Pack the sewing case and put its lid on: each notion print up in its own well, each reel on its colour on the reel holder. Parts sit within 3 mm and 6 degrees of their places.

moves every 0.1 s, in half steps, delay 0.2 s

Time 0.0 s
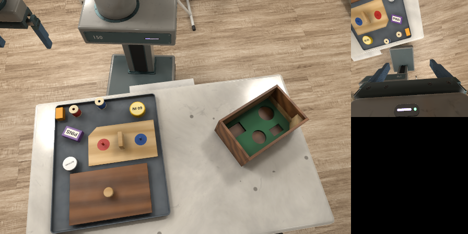C567 R406628353500600500400500502110e444533425

hold
R500508496500504500500
R499522488500508500460
R500540478500526500460
R501558468500552500476
R500568464500570500500
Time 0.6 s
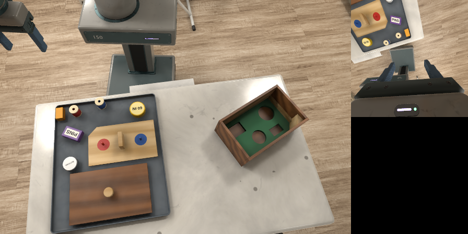C567 R406631351500600500400500506070e443534423

R500570462500574500500
R500570462500574500500
R500570462498576500500
R500570462498576500500
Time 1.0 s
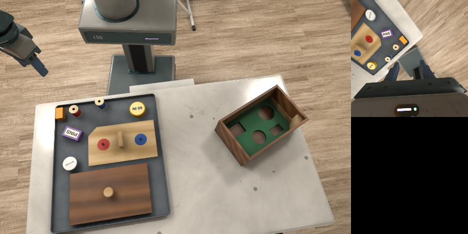C567 R406644344501600500415500552056e440536410

R498568462500576500500
R500570462500572500500
R500570464500568502500
R501566472498552502500
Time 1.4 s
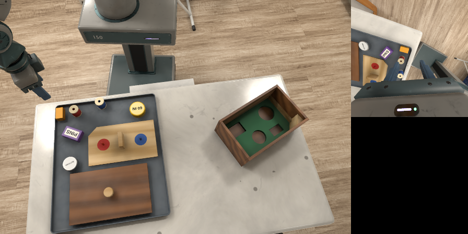C567 R405659336501600500454500589056e438541395

R500560482498528500500
R499546492
R498532496
R502516498
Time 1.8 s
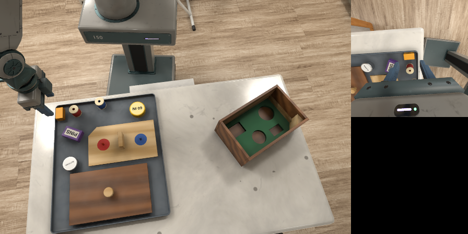C567 R405672331501600500483500599056e438548382

R502506500
R500502500
hold
hold
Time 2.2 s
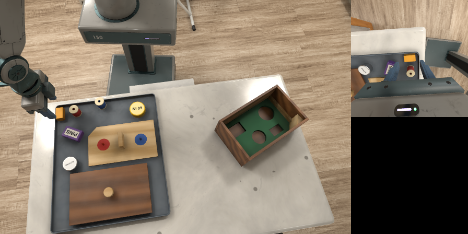C567 R405676331501600500482501598056e437550379

hold
R500516502
R502534502
R502548502
R500546500
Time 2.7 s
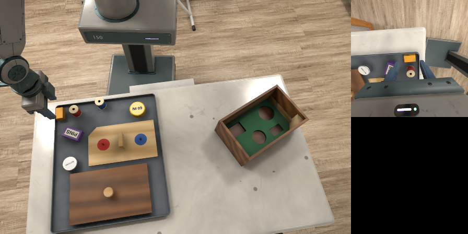C567 R405677331500600499482501598056e436551379

R500538500
R500524500500502500500
R500512500
hold
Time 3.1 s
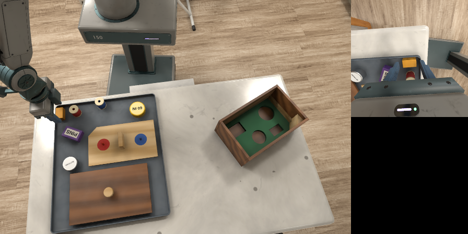C567 R405686331501600500482500598056e434555373

hold
hold
R500500500500500500460
R500500500500500500460
R500500500500500500460
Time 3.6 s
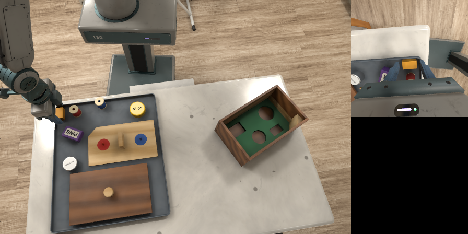C567 R405687331501600500483501599056e434556372

R500500500500500500490
R500490500500500500490
R500472500500500500490
R504446500
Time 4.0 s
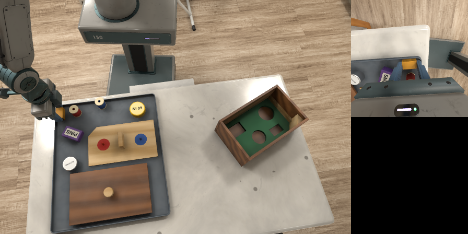C567 R405687331501600500483500599039e434556372

R510422499
R532420497500496500500
R563440496500492500500
R593468493502486500500
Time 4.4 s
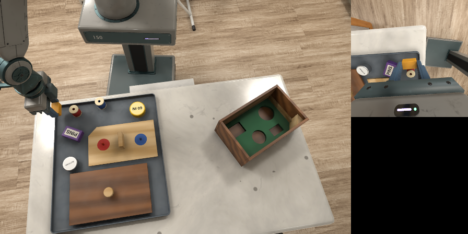C567 R407675331500600499483501599039e437551378

R611484491502476500500
R620490490500466500500
R619492492500458500500
R620492490500456500500
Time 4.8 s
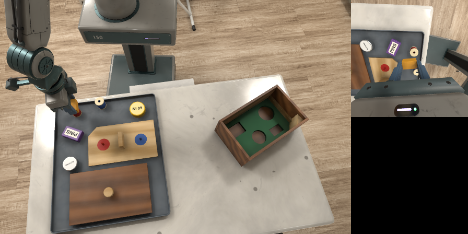C567 R426668329500600500470500595039e446545385

R622494490500456500500
R624494490500456498500
R623492492500456498500
R621492492500456500500
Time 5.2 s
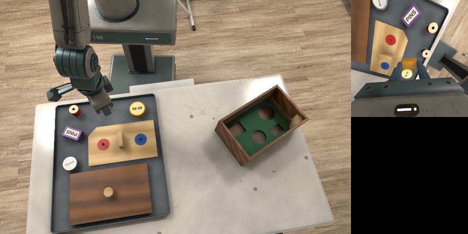C567 R452667327500600500442500582039e454544388

R621492492500456500500
R621492492500456500500
R619490494500456498500
R619492492500456498500
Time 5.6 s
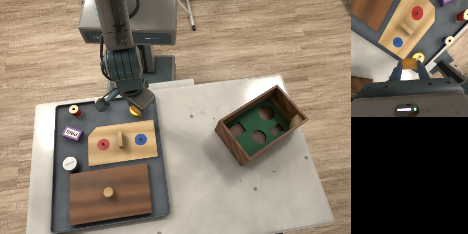C567 R477665326500600500419500559039e462545388

R621492492500456498500
R622494490500456500500
R621492492498456500500
R619492492500456500500
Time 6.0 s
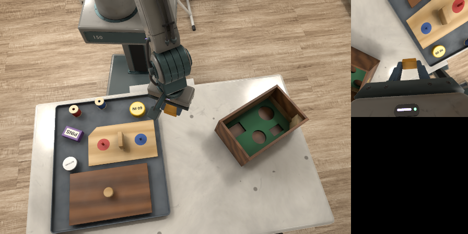C567 R502664324500600500405500531039e470548386

R619492494500456498500
R621492492500456498500
R623490494500456500500
R621490492500456500500
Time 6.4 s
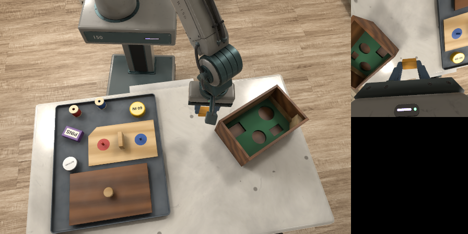C567 R527662323500600501400500500039e480554381

R619492492498458500500
R620492490498458498500
R621492492500456498500
R617492492500460500500
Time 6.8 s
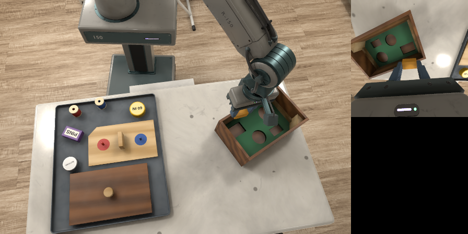C567 R553660321500600500405500469039e492564377

R613494491500470500500
R599498492498480498500
R579508494498490498500
R551514495
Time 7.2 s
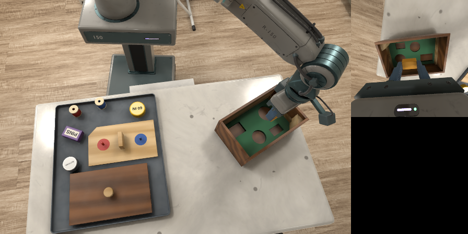C567 R577659320499600501416500446039e506582373

R524518498500498500500
R506516499
R500508498
hold
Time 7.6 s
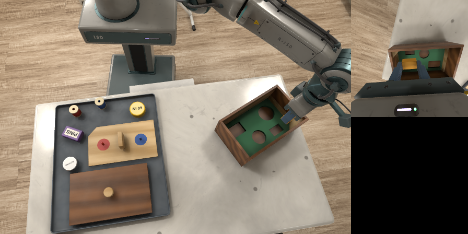C567 R586662319500600501418500443039e515597372

R500500500
hold
hold
hold
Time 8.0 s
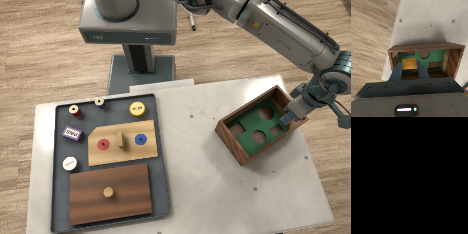C567 R586663319500600501418500443039e516598372

R500516496500504500500
R501534492500506500500
R501558494
R500568496
R500568500
